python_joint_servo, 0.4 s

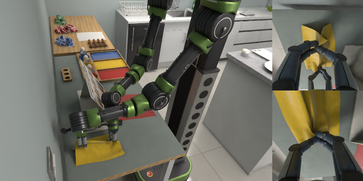R joints -40 18 69 30 -60 128, 466 169 847, 0 -1 -100, -11 -99 1, 0, tips 0 -3 141, 12 2 144, -12 4 145. L joints 3 28 62 40 -94 83, 626 181 885, 0 0 -100, -8 -100 0, 0, tips 0 4 141, 12 -7 144, -12 -8 145. Torso joints 726. Base. Camera 659 824 1685, -34 -73 -60, -93 36 8
right.servo_j([-0.706, 0.320, 1.210, 0.523, -1.051, 2.238])
right.gripper.move(0.000)
right.move_thumb(0.000, -0.003, 0.141)
right.move_index(0.012, 0.002, 0.144)
right.move_middle(-0.012, 0.004, 0.145)
left.servo_j([0.054, 0.481, 1.075, 0.692, -1.642, 1.454])
left.gripper.move(0.000)
left.move_thumb(0.000, 0.004, 0.141)
left.move_index(0.012, -0.007, 0.144)
left.move_middle(-0.012, -0.008, 0.145)
torso.move(0.726)
base.move(0.000, 0.000, 0.000)

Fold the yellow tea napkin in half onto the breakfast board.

right.servo_j([-0.703, 0.315, 1.254, 0.521, -1.096, 2.242])
right.move_thumb(0.000, 0.011, 0.133)
right.move_index(0.012, -0.011, 0.137)
right.move_middle(-0.012, -0.012, 0.137)
left.servo_j([0.053, 0.473, 1.112, 0.695, -1.653, 1.488])
left.move_thumb(0.000, -0.010, 0.133)
left.move_index(0.012, 0.006, 0.138)
left.move_middle(-0.012, 0.007, 0.138)
